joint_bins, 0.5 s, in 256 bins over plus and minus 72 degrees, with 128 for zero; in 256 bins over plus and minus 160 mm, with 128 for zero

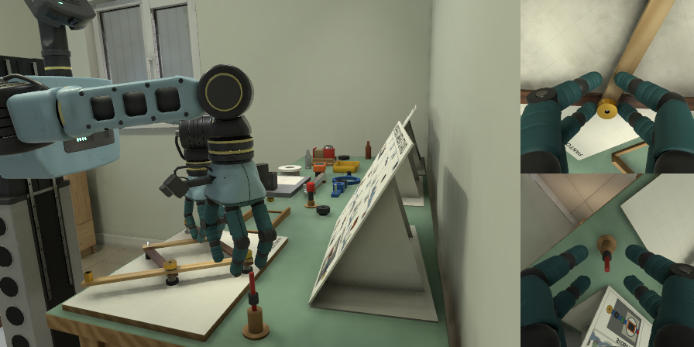R joints 87 42 -81 52 -97 94 56, 600 -373 114, 0 0 -100, -70 71 0, 35, tips 19 -26 131, 19 26 131, -19 26 131, -19 -27 131. L joints 83 -6 -93 67 -95 85 -148, 447 -109 42, -1 0 -100, -74 67 0, 11, tips 19 14 130, 19 -13 130, -19 -19 130, -19 19 130. Torso joints 629. Base. Camera 743 -838 326, -22 96 -20, 98 21 -5

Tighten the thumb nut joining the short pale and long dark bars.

128 128 128 128 128 128 128 80 128 128 128 128 128 128 128 128 128 128 128 128 128 128 128 128 128 128 128 83 128 129 128 128 127 128 128 127 129 128 129 129 128 128 128 128
